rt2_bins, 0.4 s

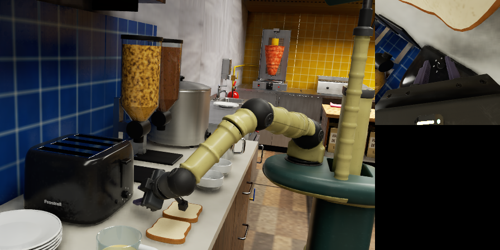R 548 441 45, 73 -48 -48, 0 70 -71, 38. Camera 125 1449 500, 26 -94 -20, -96 -28 6

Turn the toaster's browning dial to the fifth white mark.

0 140 128 123 128 128 128 167
